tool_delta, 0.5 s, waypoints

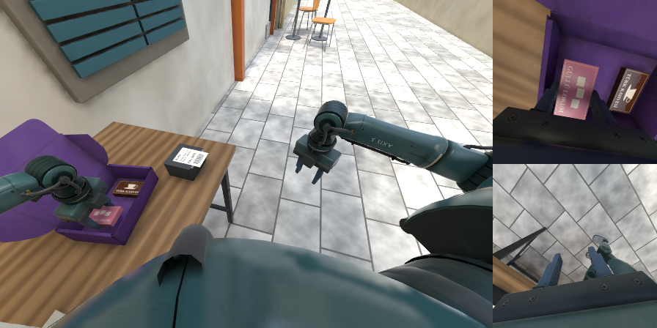R 190 446 348, 0 100 1, 71 0 -70, 50. L -432 509 241, -9 100 1, 8 0 100, 57. Base. Head -14 49. Camera 1363, 0 75 66, 100 0 0

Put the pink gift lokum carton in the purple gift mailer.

R500500500 L495500556500500500499 B500500500
